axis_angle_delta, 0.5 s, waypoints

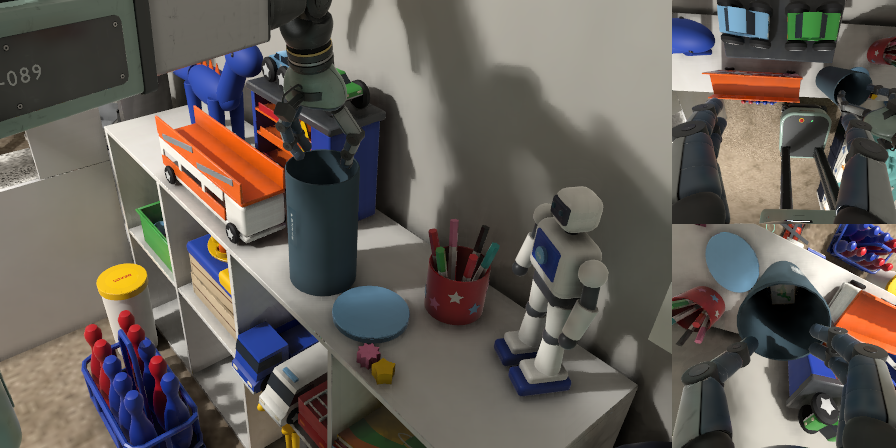R 632 30 230, 19 9 -98, -41 91 0, 57, tips 0 -38 146, 12 36 147, -12 36 146. L 649 231 424, 0 0 -100, 0 -100 0, 126, tips 0 75 145, 12 -74 147, -12 -74 147. Camera 157 -620 650, 50 66 -56, 80 -61 1

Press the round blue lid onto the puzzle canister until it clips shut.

right position: -0.2 -7.7 1.6; rotation: 0.03 0.04 1.00 10.7; gripper: 9.0; thumb: 0.0 -1.5 0.0; index: 0.0 1.6 0.0; middle: 0.0 1.6 0.0
left position: 0.0 0.0 0.0
